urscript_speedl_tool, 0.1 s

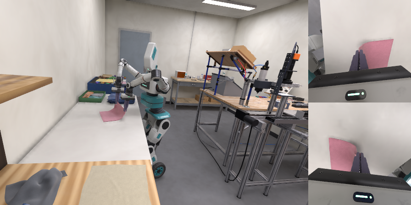R -363 533 1640, -1 98 -18, 86 10 50, 3. L -236 535 1433, -16 98 7, -85 -10 -52, 3. Base. Camera 1455, 3 29 96, 100 -9 0

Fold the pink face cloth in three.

speedl(in_tool([0.024, 0.117, 0.082, -0.15, -0.02, 0.00]), a=5) # right
rq_move(255) # right
speedl(in_tool([0.013, -0.128, 0.088, 0.15, -0.01, 0.00]), a=5) # left
rq_move(254) # left
set_base([0.000, 0.000, 0.00])
